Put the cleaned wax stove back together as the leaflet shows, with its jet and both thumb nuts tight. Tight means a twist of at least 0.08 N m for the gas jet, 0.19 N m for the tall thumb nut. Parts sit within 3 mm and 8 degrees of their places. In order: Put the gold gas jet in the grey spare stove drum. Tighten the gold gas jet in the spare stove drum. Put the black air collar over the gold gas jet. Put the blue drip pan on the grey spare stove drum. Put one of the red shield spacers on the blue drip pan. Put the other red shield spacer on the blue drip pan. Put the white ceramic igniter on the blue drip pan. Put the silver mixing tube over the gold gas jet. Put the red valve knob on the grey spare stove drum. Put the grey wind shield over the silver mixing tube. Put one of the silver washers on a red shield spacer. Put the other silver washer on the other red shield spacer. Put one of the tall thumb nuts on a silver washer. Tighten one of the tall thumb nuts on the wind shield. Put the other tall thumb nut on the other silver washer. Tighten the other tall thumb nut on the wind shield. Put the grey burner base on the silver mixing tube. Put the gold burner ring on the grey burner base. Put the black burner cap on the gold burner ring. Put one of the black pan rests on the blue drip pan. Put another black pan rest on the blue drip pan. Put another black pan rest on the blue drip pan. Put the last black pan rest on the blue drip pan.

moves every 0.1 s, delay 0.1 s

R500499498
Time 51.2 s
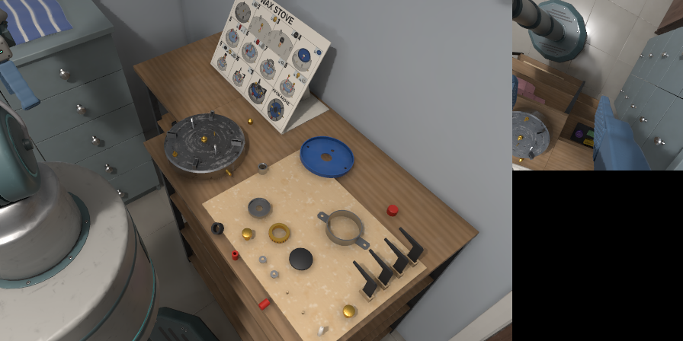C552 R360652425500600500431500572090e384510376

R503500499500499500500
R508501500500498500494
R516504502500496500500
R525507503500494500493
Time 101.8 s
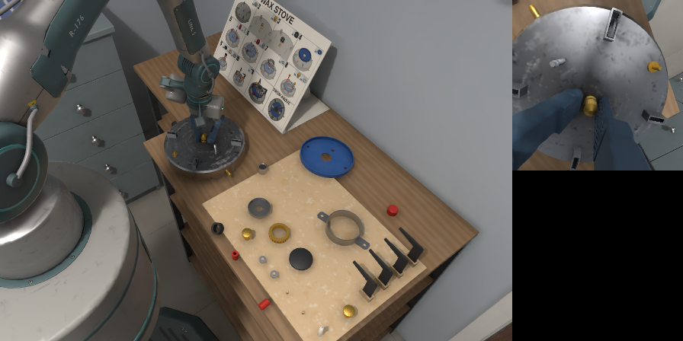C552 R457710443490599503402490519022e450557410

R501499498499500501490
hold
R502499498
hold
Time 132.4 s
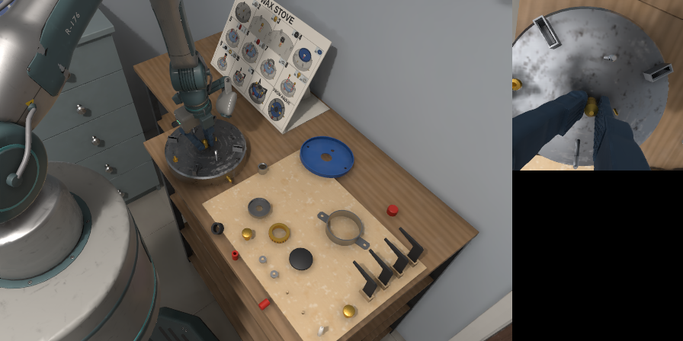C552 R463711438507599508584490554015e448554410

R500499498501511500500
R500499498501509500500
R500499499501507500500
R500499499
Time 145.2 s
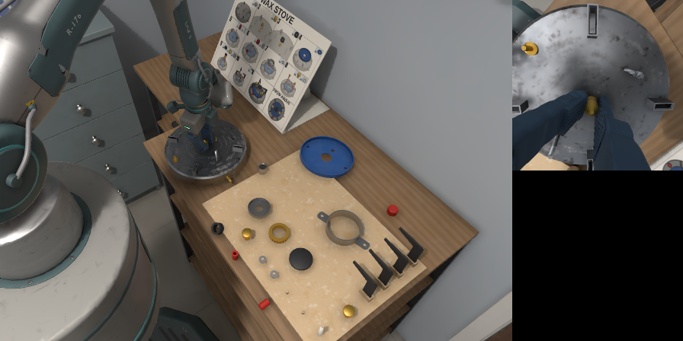C552 R462711439504600509544490589015e449555409

hold
R500499500501503500500
R500499500501506499500
R500499500501509499500
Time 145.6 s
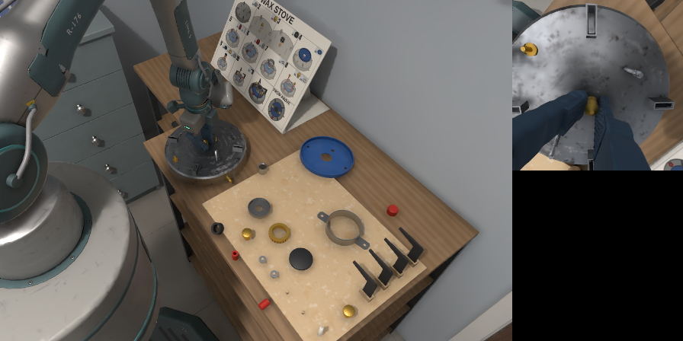C552 R462711439504600509546490588015e449555409

R500499499501512499500
R501499499501515500500
R501499499500516500500
R501499499500515499500
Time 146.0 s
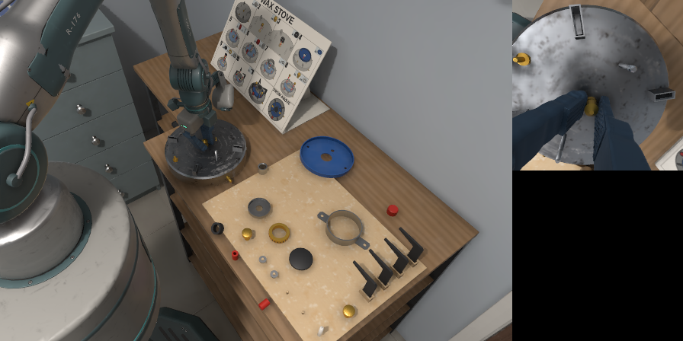C552 R462711438505600508562490578016e448555410

R501499499501515499500
R501499499501515499500
R501499498501515500500
R501499498500515500500
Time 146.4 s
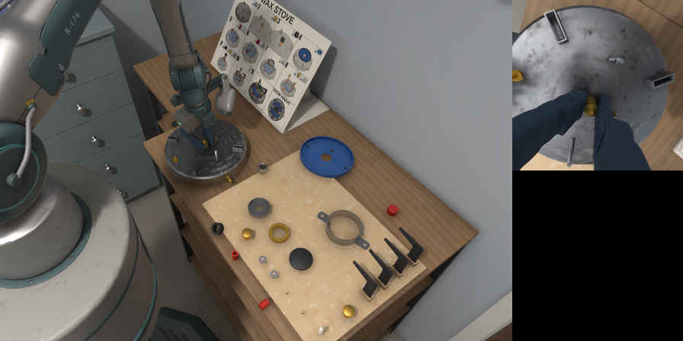C552 R462711438508599507577490563016e448555410

R501499498500514500500
R500499499500510499500
R500499499501507499500
R500499499501504500500
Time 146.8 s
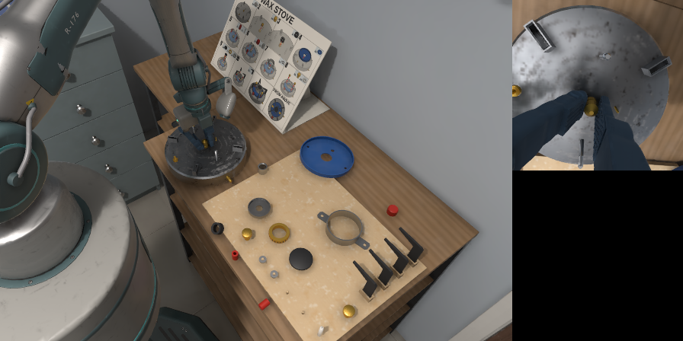C552 R463711438509599505587490549016e447555410

hold
hold
hold
R501499499500500499514
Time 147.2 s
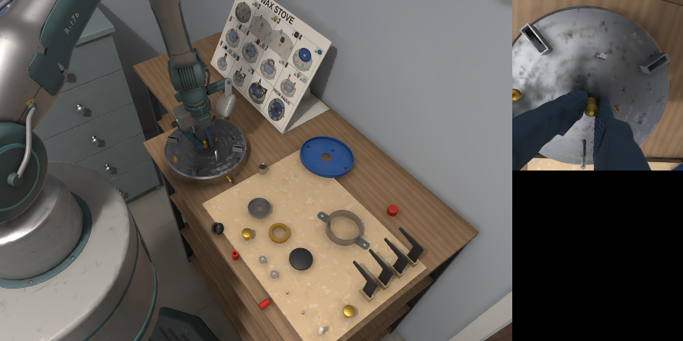C552 R463711438509600505588490546016e447555410

R501500500500500499506
hold
hold
hold
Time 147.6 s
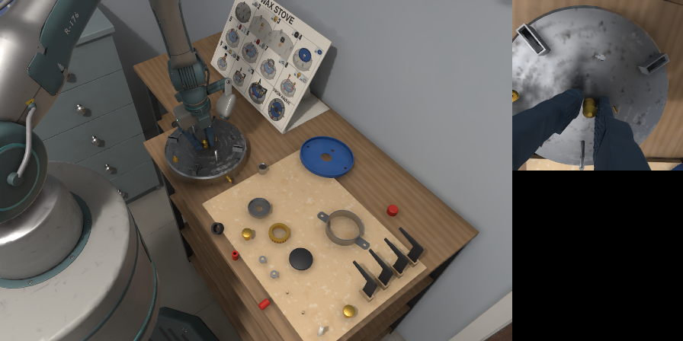C552 R463711438509599505588490546022e447555410

hold
R500498498500498501500
R500497498499494503500
R500497499499492503500
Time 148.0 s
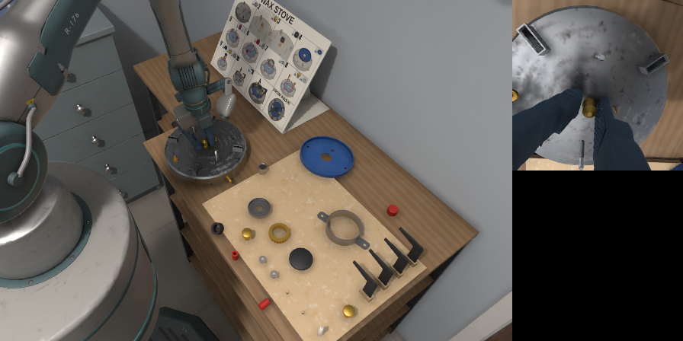C552 R463711438508600505587491549022e448555410

R499497499499492502500
R498497499499490502500
R498498500498487502500
R499499500498484502500
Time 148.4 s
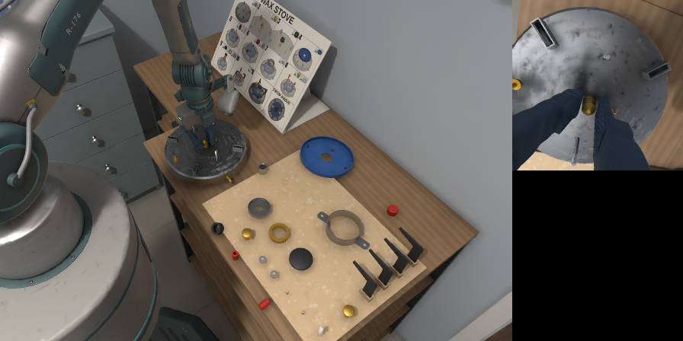C552 R463710439504600503579495561022e449555409

R499499499498483503500
R499498499498483502500
R499498499499482501500
R498499499499482501500
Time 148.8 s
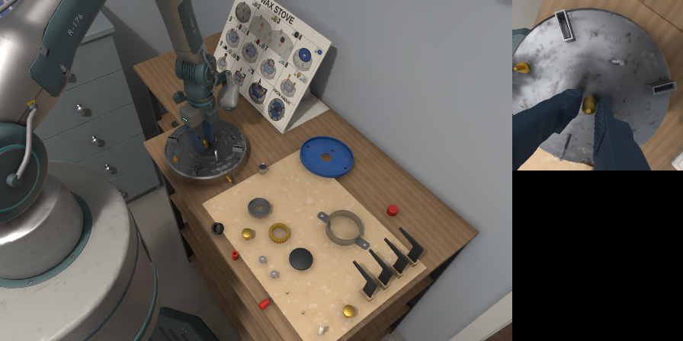C552 R462710439501600501562499579022e449555409

R498499499500483500500
R499499500500483500500
R499498500500482500500
R499498499500482500500
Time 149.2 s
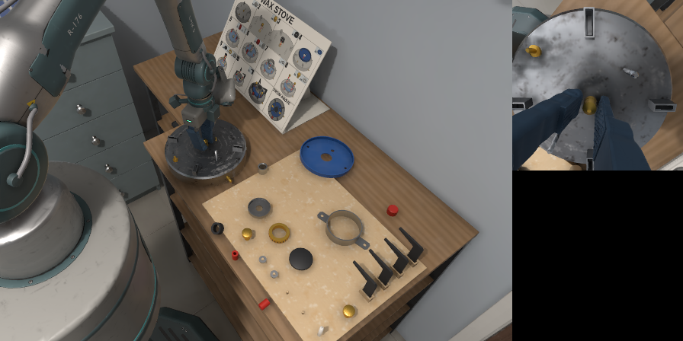C552 R462710439500600500539500592022e449555410

R498498499501483500500
R498499499501483500500
R498499499500483500500
R498499499500483500500
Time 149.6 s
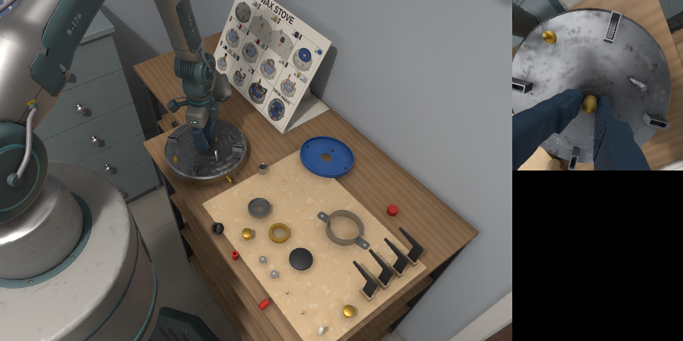C552 R461710439500600500513500599022e448555410

R499499499500483500500
R499499499500483500500
R498498499501483500500
R498498498502483500500
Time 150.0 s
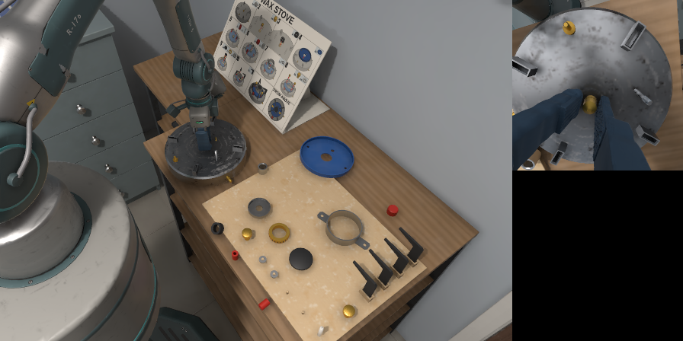C552 R460710439500600500487500599022e448555410

R498498498502482500500
R499499498502482501500
R499498499502483501500
R499498498502483501500
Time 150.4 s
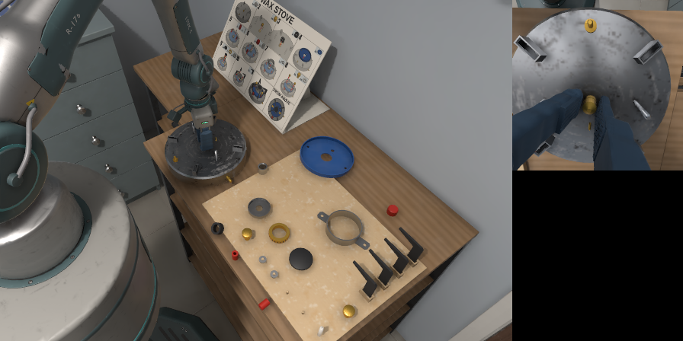C552 R460710439499600503461497592022e449555409

R498499498502483501500
R498499498502483501500
R498499498501482501500
R499498498501482501500
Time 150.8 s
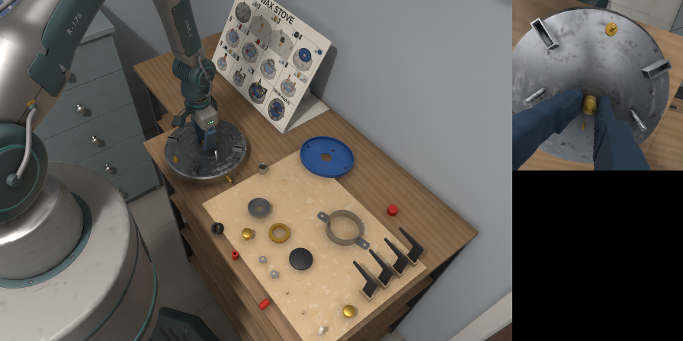C552 R459710439497600505439494579022e449554409

R499499497502483502500
R499498497502483502500
R499498497501482502500
R498499498501482501500
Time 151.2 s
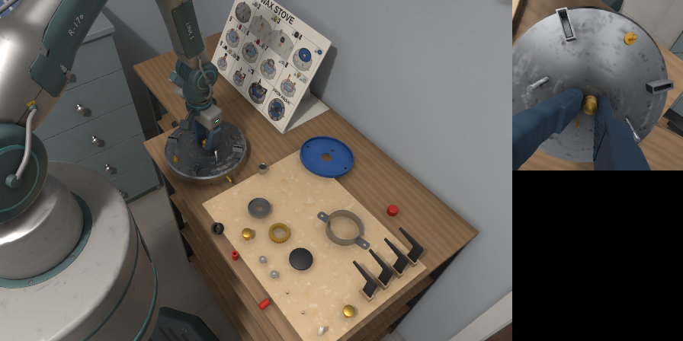C552 R459710438493600506421491560022e451554408

R498499498501483501500
R499499497501483501500
R500499497500484501500
R500499497500486500500
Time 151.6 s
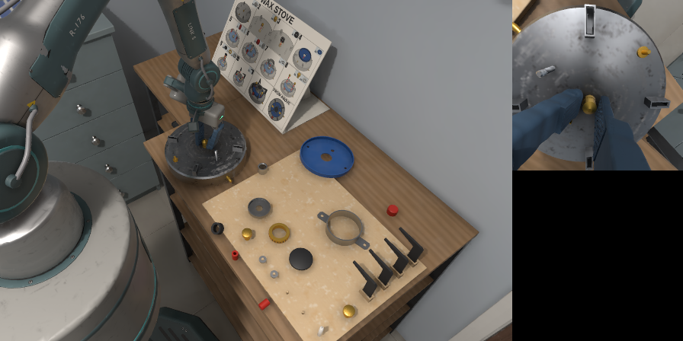C552 R458710438490599504408489538022e452555408

R499498498500489500500
R499499498500493500500
R500500499
R501501498500500500496
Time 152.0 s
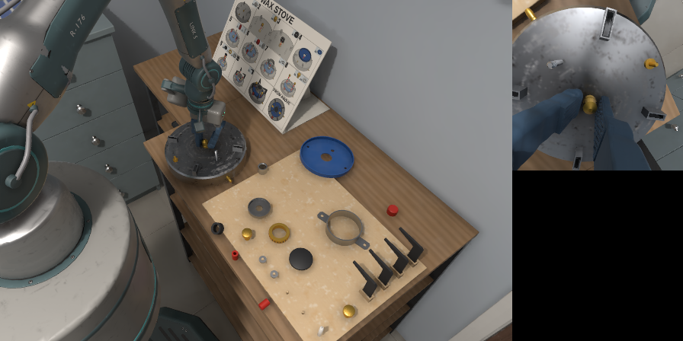C552 R458710438490599503404489524022e452555408

R501501498
R501501498500500500491
hold
hold
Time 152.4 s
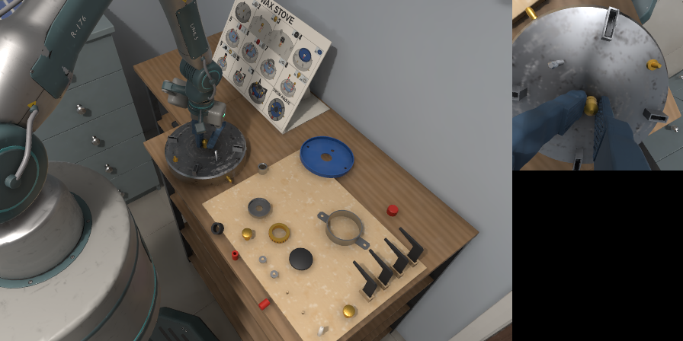C552 R458711437490599502404489524016e452556408

hold
R501500498501500500492
hold
hold
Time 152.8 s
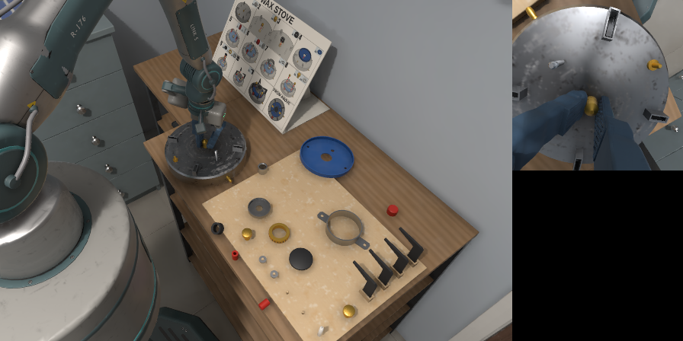C552 R458711437490599503404489524016e452556408

hold
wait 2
R501500498500503500500
R501500498499507500500
R501500499499511500500
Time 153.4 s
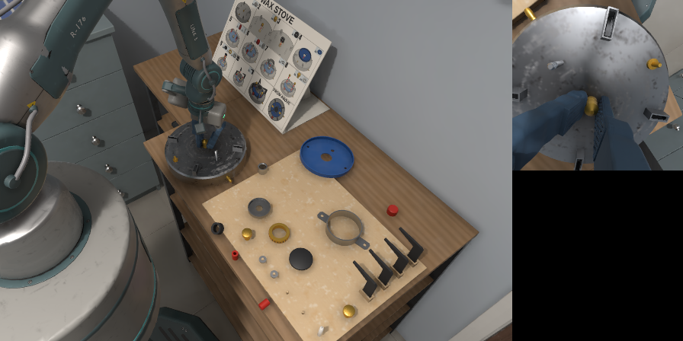C552 R458711437490599503405490529016e452556408

R501500499500515500500
R501499499501516500500
R501499500501517500500
R501500500500518501500
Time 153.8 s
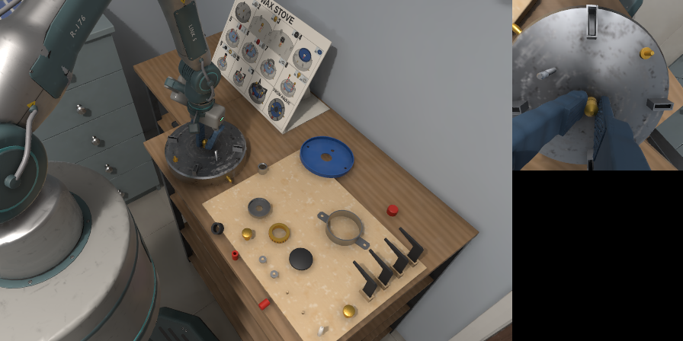C552 R459711438492600505413490549016e452555408

R501500500500519501500
R502500500500518500500
R502500500500518500500
R502500499501518500500
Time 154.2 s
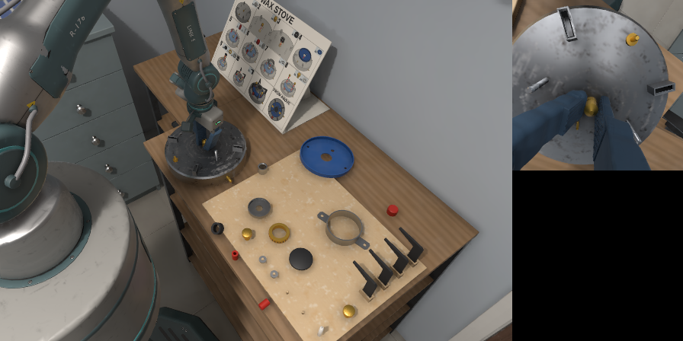C552 R459711438493600507429490570016e452555408

R502500499501518500500
R501500499500518500500
R501500499500518501500
R501500499501518501500
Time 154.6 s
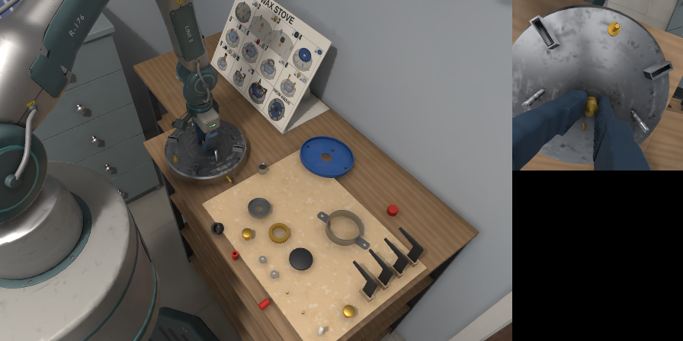C552 R459711439495600508449490586016e451555408

R502500499501518500500
R502500499500518500500
R502500499500517500500
R501500499500518500500
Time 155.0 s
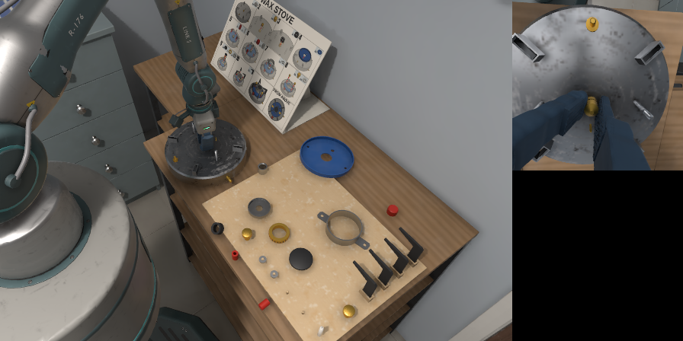C552 R460711439497600510472490596016e451555409

R501500499501518500500
R501500499501518500500
R501500499500518500500
R501500498500518500500
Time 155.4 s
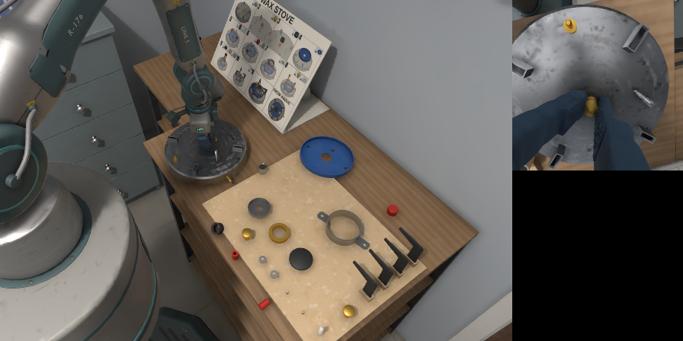C552 R461711439500599510497490599016e450555409

R501500498500518500500
R501500498501518500500
R502500498501518500500
R502500498500518500500
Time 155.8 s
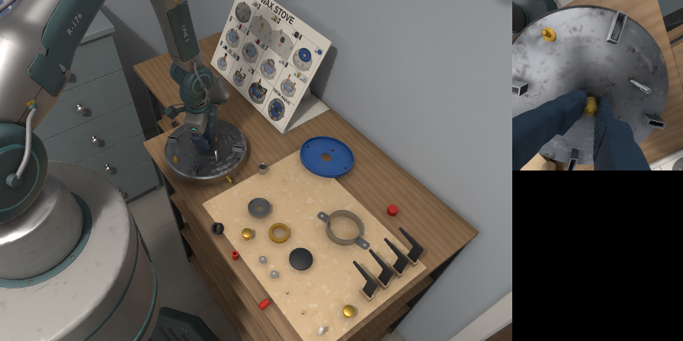C552 R461711439502599511523489597016e449554409

R501500498500518500500
R501500498500518500500
R501500498499518499500
R501500498499518499500
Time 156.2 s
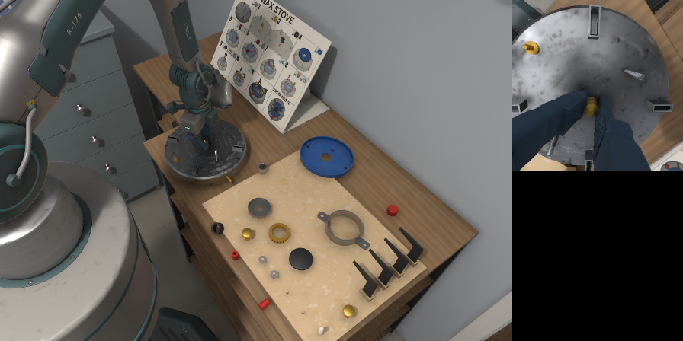C552 R462711439504600509547490588016e449555409

R501500498500518499500
R501500498501518499500
R501500498501518499500
R501500498500518499500
